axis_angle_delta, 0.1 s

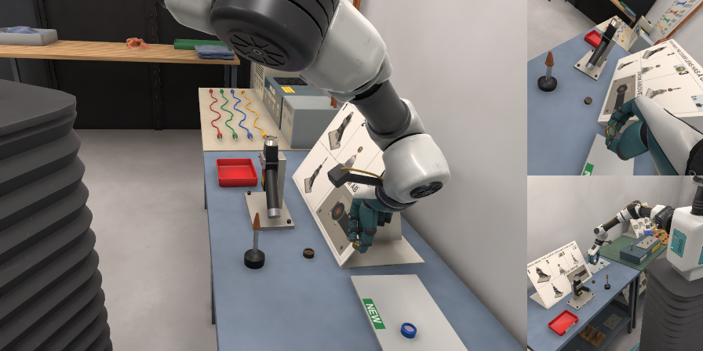R 288 -609 103, -1 1 -100, 92 40 -1, 15, tips 15 31 124, 24 62 125, 6 60 125, -10 43 56, -22 42 51. Base. Camera -329 -638 507, 84 31 -43, 37 -93 6

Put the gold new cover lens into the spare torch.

position: 2.9 4.5 2.6; rotation: 0.04 -0.09 1.00 15.1; gripper: 0.0; thumb: 0.2 1.4 -0.4; index: -0.2 -0.8 -0.3; middle: 0.0 -0.4 -0.2; ring: 0.0 0.0 0.0; little: 0.0 0.0 0.0
base: 0.0 0.0 0.0
